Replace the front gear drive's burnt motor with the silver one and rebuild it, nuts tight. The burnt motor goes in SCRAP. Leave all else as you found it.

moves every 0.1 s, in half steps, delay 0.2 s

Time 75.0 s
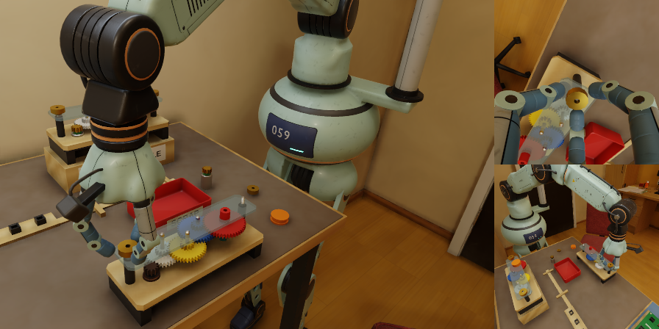C529 R468589347500600500438500579031t500477646i520512647m480512647e506497420

R500500500500566500500
R500500500500524500500
hold
R500500500
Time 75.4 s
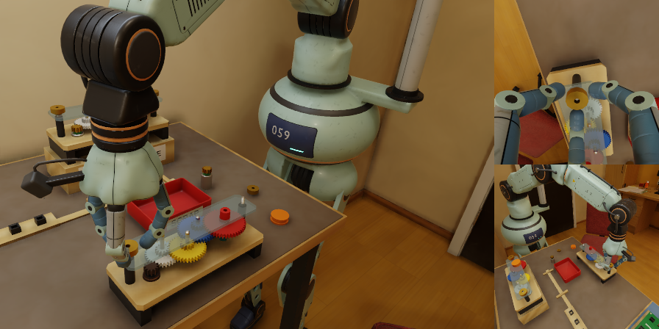C529 R468589347500600500497500600031t500477646i520512647m480512647e506497420

Rt500505500i495497500m504497500
hold
Rt500505500i495497500m504497500
R500500500500498500500t500505500m505497500
R500500500500494500500t500502499i496497498m503498499
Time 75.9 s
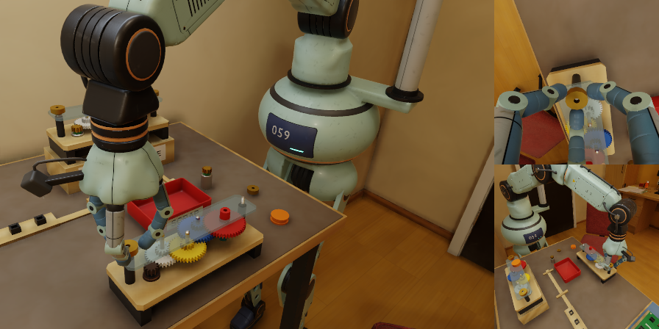C529 R468589347500600501497499600024t500480647i518510647m482510647e506498420

R500500500500472500500t500506497i491494495m508496496
R500500500500444500500t500507496i488493494m510494494
R500500500498416499500m510495495
R500500500498396499500t500508497m510495495
